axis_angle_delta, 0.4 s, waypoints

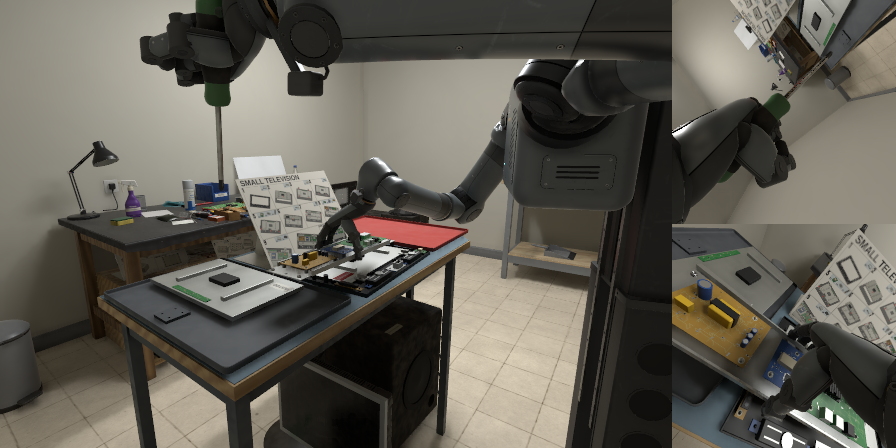R 500 -49 93, -6 5 -100, 96 -28 -7, 96, tips 17 -5 123, 30 113 119, 6 112 121, -19 113 118. L 515 492 453, 88 45 -12, -44 89 13, 0, tips 23 -36 94, 25 -44 66, 6 -39 66, -13 -38 60. Base. Camera 195 796 370, 34 -91 -22, -94 -35 -1

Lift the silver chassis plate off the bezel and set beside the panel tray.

right position: 0.7 7.1 -0.1; rotation: 0.33 -0.40 -0.86 0.8; gripper: 8.6; thumb: 0.2 3.2 0.1; index: 0.1 -1.6 0.5; middle: 0.0 -0.9 0.1; ring: -0.1 -0.5 0.1
left position: -0.1 0.0 0.0; rotation: -0.73 0.54 -0.42 0.1; thumb: 0.0 -0.1 0.0; index: 0.0 -0.1 -0.2; middle: 0.0 0.1 -0.6; ring: 0.0 0.0 0.0
base: 0.0 0.0 0.0
